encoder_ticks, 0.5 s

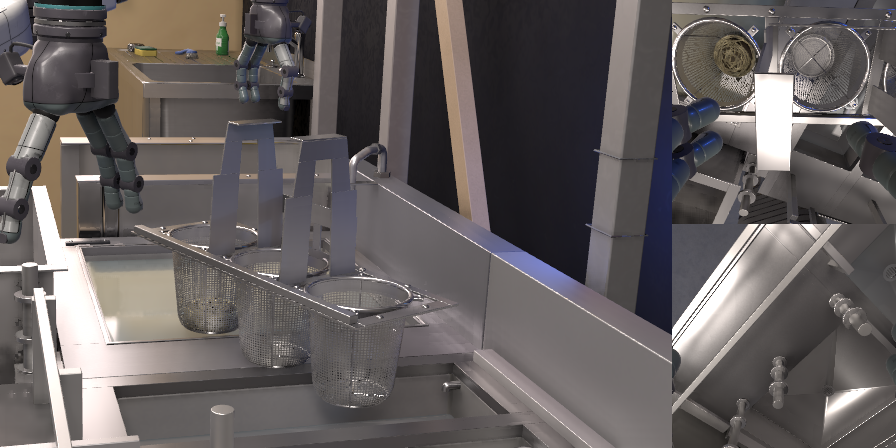R joints 112 0 -65 79 93 -115 -10, 586 87 1079, 0 0 -100, 0 100 0, 126, tips 0 -75 146, 12 74 147, -12 74 147. L joints 26 112 -20 33 -71 104 -85, 311 878 1081, 0 0 -100, 92 -40 0, 78, tips 0 48 145, 12 -47 146, -12 -47 146. Torso joints 148. Camera 1203 -628 1302, -43 87 -24, 89 46 5
3327,2053,1303,2942,3104,735,1939,126,0,-75,146,12,74,147,-12,74,147,2347,3325,1820,2420,1237,3230,1084,78,0,48,145,12,-47,146,-12,-47,146,148

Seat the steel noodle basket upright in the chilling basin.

3327,2052,1303,2942,3105,735,1939,126,0,-75,146,12,74,147,-12,74,147,2325,3324,1829,2402,1241,3228,1080,78,0,48,145,12,-47,146,-12,-47,146,148
